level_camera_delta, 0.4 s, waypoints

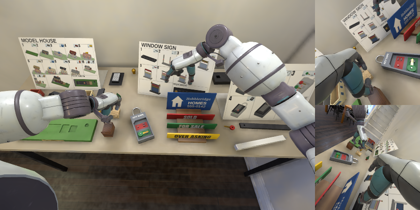R 103 504 511, -6 100 3, -100 -6 6, 65, tips 22 -1 154, 22 115 155, 9 55 93. L -216 600 380, -3 100 1, -34 0 -94, 19, tips 24 -30 134, 25 -85 136, 9 -54 92. Base. Head 14 54. Camera 692, 0 81 58, 100 0 0

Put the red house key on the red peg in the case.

R600501440503447494484t500512499i500489500m500500500 L449492529507519493501t500500500i500500500m500499499 B500500500 E500500
